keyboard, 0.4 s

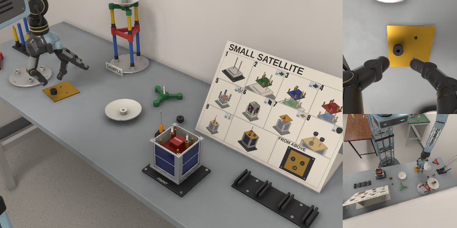R -431 699 1187, 2 100 1, 79 -3 61, 35, tips 0 -30 176, 30 124 157, 0 28 178, -30 122 159. Base. Camera 774, 0 59 81, 100 0 0

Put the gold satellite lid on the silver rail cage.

> a3 f18 w3 q1 x1
